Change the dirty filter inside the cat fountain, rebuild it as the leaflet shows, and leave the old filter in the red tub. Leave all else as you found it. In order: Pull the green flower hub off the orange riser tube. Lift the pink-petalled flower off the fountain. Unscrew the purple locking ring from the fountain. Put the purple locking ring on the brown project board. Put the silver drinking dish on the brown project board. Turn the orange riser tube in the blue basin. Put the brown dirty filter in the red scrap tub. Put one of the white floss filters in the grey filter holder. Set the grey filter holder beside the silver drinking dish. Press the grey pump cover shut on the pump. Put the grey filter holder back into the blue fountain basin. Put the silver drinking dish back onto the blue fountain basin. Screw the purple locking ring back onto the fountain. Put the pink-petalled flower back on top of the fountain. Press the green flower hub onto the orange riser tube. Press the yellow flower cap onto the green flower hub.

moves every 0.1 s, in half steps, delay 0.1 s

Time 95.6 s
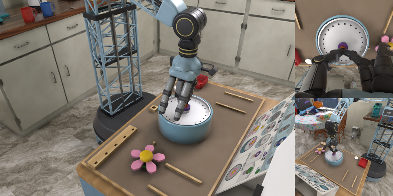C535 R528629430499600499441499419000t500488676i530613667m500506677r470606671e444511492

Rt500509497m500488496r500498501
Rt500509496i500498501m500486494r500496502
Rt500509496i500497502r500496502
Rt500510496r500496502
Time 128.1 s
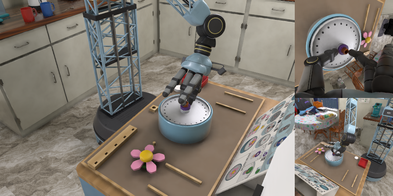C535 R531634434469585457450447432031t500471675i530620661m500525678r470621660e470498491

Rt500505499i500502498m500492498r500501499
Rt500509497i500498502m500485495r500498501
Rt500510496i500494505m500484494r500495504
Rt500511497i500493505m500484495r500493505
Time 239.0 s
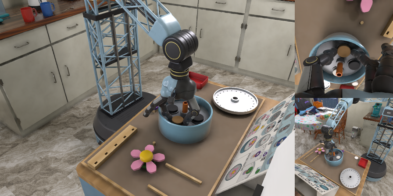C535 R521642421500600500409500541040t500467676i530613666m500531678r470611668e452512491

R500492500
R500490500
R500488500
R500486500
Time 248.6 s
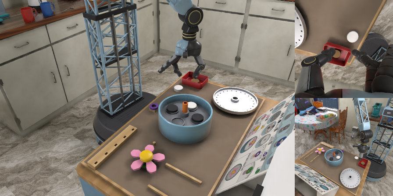C535 R538645502501600500405501531051t500462676i530624657m500536678r470622659e466486493

R461510479500482502500e472502499
R471512483500482500500
R476514488500484500500
R485518491500486500500
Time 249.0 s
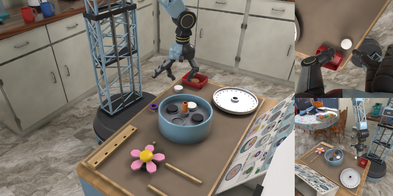C535 R532647498500600500402500519052t500461676i530624657m500536678r470622659e461487492

R491524494500488500500
R492528497500492500500
R494524497500494500500
R498514500
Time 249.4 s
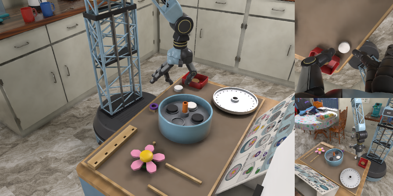C535 R530652497500600500401500512052t500461676i530624657m500536678r470622659e461490492

hold
hold
R500500500
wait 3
R500502502500498500500
R499506504t500501500m500499500
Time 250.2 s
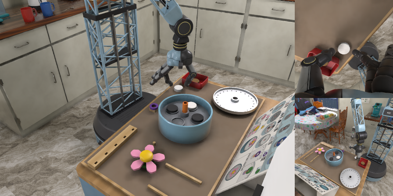C535 R530653498500600500401500511052t500461676i530624657m500536678r470622659e461491492

R499508504
R500508502498500500500r500502498
R500508502t500503499i500497502m500496499r500500499
R500508502t500501500i500500499m500499500r500503497
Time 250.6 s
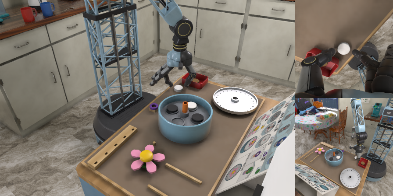C535 R530655498500600500401500510051t500462676i530624657m500536678r470622660e462492491

R500508500t500503499i500499501m500497499r500503498
R500506500t500501500i500503498m500501501r500505496
R500506502t500500501r500505496
Rt500499500
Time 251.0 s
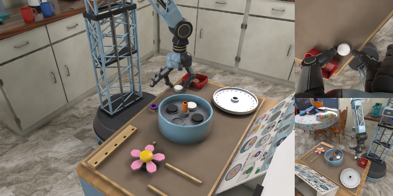C535 R530656498500600500401500510047t500464676i530625657m500534678r470623659e462494491

R500502500r500501499
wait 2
Rr500502498
hold
R500502500
hold
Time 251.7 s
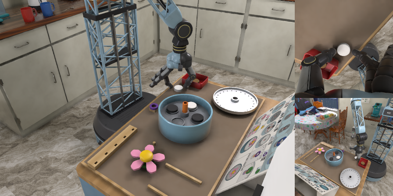C535 R530657498500600500401500510049t500463676i530625657m500535678r470623659e462494491

R500504500
hold
hold
R502502500
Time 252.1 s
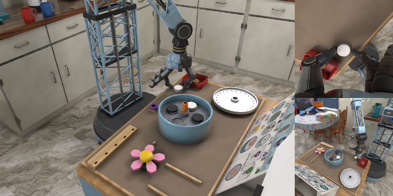C535 R530657498500600500401500510049t500463676i530625657m500535678r470623659e463494491

hold
R500502500
R500502500
hold
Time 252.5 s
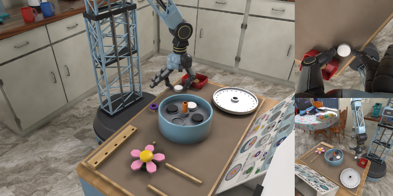C535 R530658498500600500401500511049t500463676i530625657m500535678r470623659e463495491

R500500500
hold
Rm500499499
hold
hold
Rm500501500
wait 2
R500500498r500502498
Rt500504500m500497500
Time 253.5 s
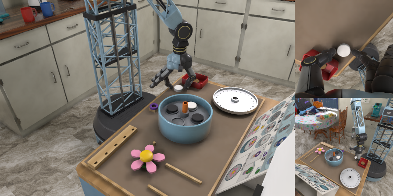C535 R530658498500600500401500510048t500463676i530625657m500535678r470623659e463495491

Rt500505500m500496500
hold
Rt500505500m500496500
Rt500501500m500500501
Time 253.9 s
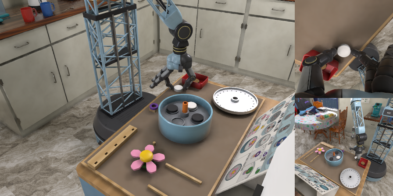C535 R530658498500600500401500510041t500467676i530625657m500532678r470622660e463495491

Rt500501500i500498502m500497500r500501499
R498500500i500496504m500497499r500499501
Rt500502500i500495504m500495499r500498502
Rt500503499i500495504
Ri500496503r500498501
Ri500495504m500497499
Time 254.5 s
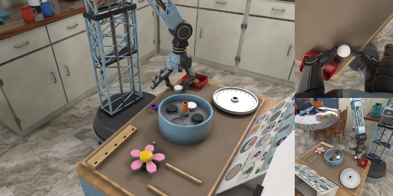C535 R530658498500600500401500510040t500467676i530619662m500530678r470619662e463495491

Ri500494504r500499501
Rr500495503
hold
Rr500498502
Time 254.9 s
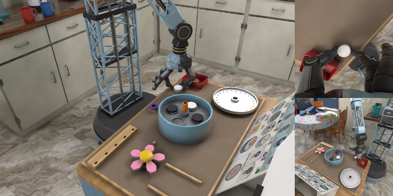C535 R530658498500600500401500510040t500468676i530613666m500531678r470614665e463495491

Rr500499501
hold
R500492500r500502498
R500482500
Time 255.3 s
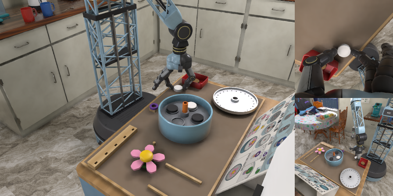C535 R530658498500600500401500510040t500468676i530613666m500531678r470610669e463494491

R500472498
R500470498
R499468494502502502500
R498466489502504502500
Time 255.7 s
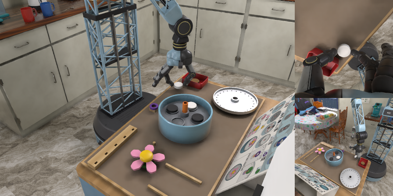C535 R530652497500600500401500511040t500468676i530613666m500531678r470614666e462489492

R497464483500504500500
R494464479500504500500
R493464472500504500500
R492462466500506500500
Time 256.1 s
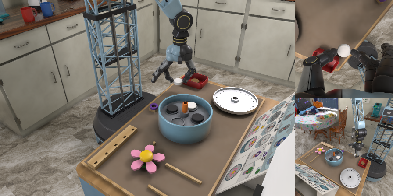C535 R529644493500600500401500514040t500468676i530613666m500531678r470614666e459483493

R490462462500506500500
R489466459500506500500e471484505
R491470458500506500500
R491474458500506500500
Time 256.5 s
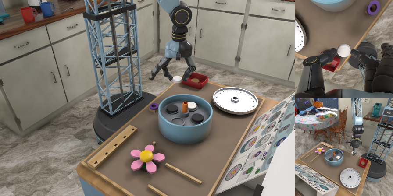C535 R527637485500600500402500518040t500468676i530613666m500531678r470614666e454479494

R491476458500506500500
R492474454
R489476449500504500500
R487478449500506500500
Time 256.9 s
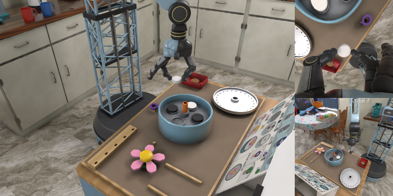C535 R525632475500600500402500522040t500468676i530613666m500531678r470614666e450477495

R489480447500506500500
R492480444500506500500
R490480441500506500500
R490482441500506500500
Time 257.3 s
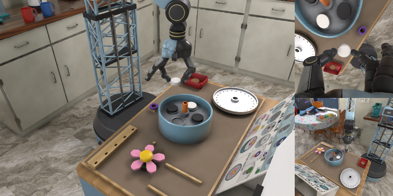C535 R523628464500600500403500526040t500468676i530613666m500531678r470614666e447478496

R490484439500506500500
R492488440498506500500
R492490440498506500500
R492492442500506500500
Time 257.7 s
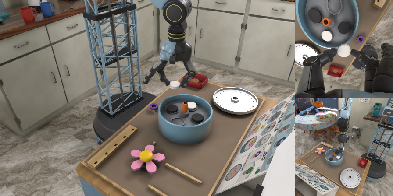C535 R521625452500600500405500530040t500468676i530613666m500531678r470614666e445480495

R494496442500506500500
R494500442
R496500440498504500500
R497502438498506500500
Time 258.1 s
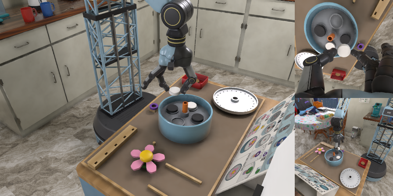C535 R520625440500600500406500533040t500468676i530613666m500531678r470614666e446486494

R499506439498506500500
R500508441500506500500
R501508449
R502508456498504502500
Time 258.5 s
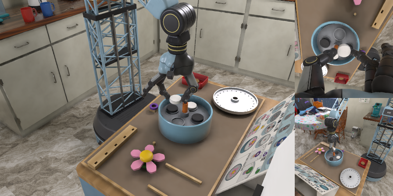C535 R520626428500600501407500537040t500468676i530613666m500531678r470614666e449493492

R502512466498504502500
R505516472498504500500
R505524481498504500500
R504534487498504500500
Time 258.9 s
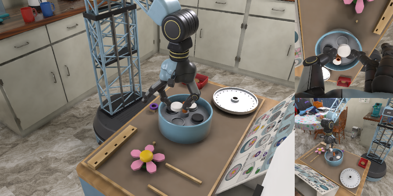C535 R521630422500600500408500539040t500468676i530613666m500531678r470614666e452498491

R503538492
R500536498
R500532500
R500528500
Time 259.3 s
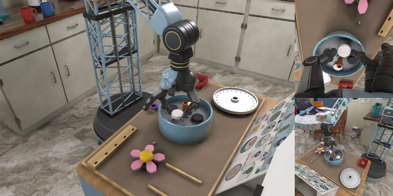C535 R521637421500600500408500540040t500468676i530613666m500531678r470614666e454504491

R502520500
hold
hold
hold
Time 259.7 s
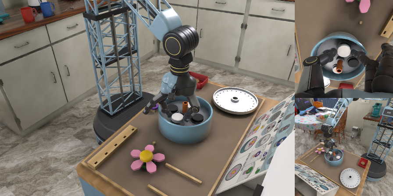C535 R521639421500600500408500540040t500468676i530613666m500531678r470614666e455506490

hold
hold
R500502500
R502506500
R502510500
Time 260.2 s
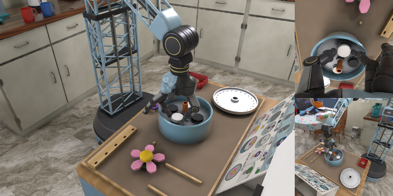C535 R521640421500600500408500540040t500468676i530613666m500531678r470614666e455506490

R500510500
R498508500
R500508502
R500506502
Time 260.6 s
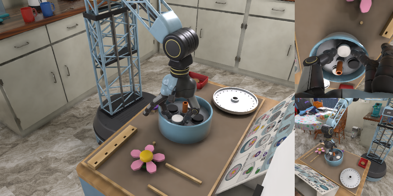C535 R521642421500600500408500540040t500468676i530613666m500531678r470614666e455508490

R500504500
R500502500
R500502500
R500504500
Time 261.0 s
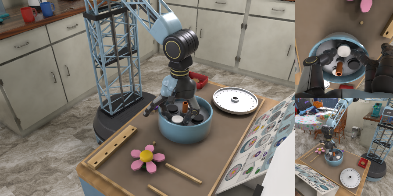C535 R521643421500600500408500540040t500468676i530613666m500531678r470614666e455508490

hold
R500504502
hold
R500502500
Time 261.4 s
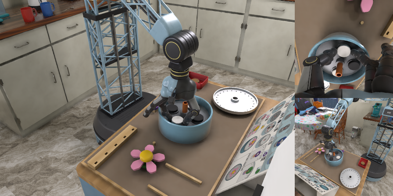C535 R521643421500600500408500540040t500468676i530613666m500531677r470614666e455509490

R500502500
R500504500
R500500500
hold
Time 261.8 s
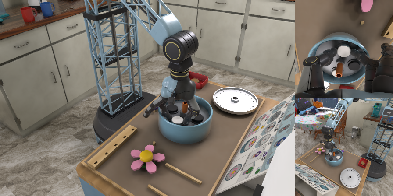C535 R521643421500600500408500540040t500468675i530613666m500531678r470614666e455509490

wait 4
Rt500502500
Rt500501500m500499500r500502499
Rt500499500m500501500r500501500
hold
Rt500499500m500501500
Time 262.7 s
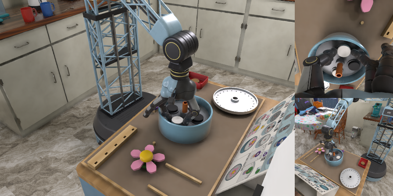C535 R521643421500600500408500540042t500467676i530613666m500532678r470614666e455509490

Rt500499500m500501500
Rt500498500m500501500
Rm500501500
Rt500498500
Rt500498500
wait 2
R500490500
R500480500502502500500
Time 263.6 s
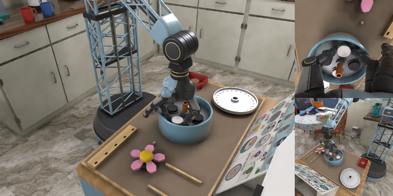C535 R521643421500600500408500540046t500464676i530613666m500533678r470613667e455509490

R500470500t500499500i500504497m500501500r500504497
R500466500500498500500t500498500i500508495m500502500r500508494
R502462498500494500500t500497500i500509494m500503500r500506495
R504460499500492500500t500498500i500507494r500506495
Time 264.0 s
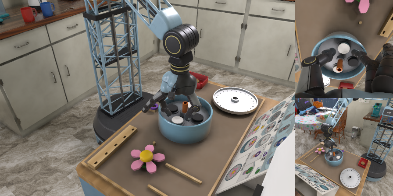C535 R521636420500600500408500539049t500463676i530620661m500535678r470617663e454504490

R506460501502490500500t500496500i500504497m500505500r500505496
R506462501500488500500t500498500i500503497m500502500
R510464502500484500500t500495500m500505500r500505495
R513468504500482500500t500498500i500505496m500502500
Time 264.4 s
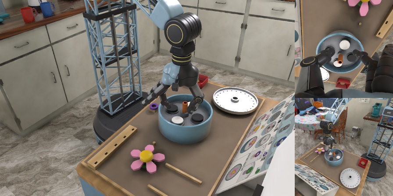C535 R522629421500600500405500531055t500460676i530621660m500538678r470622659e453499491

R517474507502482500500t500495500m500505500
R513480508502486500500t500493500i500503497m500507500
R507488505500492500500t500489500m500510500
hold
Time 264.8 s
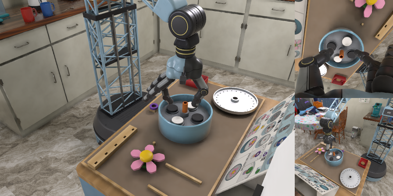C535 R525624422499600500402499521069t500454676i530625657m500545678r470624657e454497491

hold
hold
Rm500502500
Rt500493502i500495504m500507502r500496504
Rt500481504i500484512m500514503r500485512
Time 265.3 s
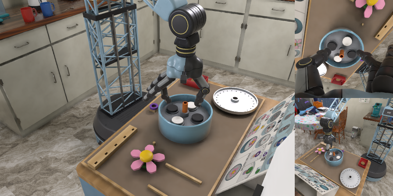C535 R525624422500600500402499521079t500448676i530625657m500550678r470624657e453497491

Rt500471503i500473518m500529502r500473518
Rt500469500i500471518m500529500r500470518
Rt500478498i500479511
Rm500514497r500489505
